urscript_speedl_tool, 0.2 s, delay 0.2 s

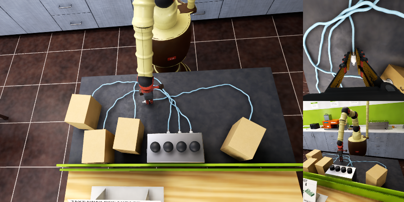R -136 1112 444, -5 100 -1, 20 0 -98, 17. Base. Camera 1148, -10 93 36, 99 11 0

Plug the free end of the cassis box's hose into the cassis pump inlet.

speedl(in_tool([-0.003, 0.026, -0.031, -0.01, 0.00, -0.20]), a=5)
rq_move(255)
set_base([0.000, 0.000, 0.00])
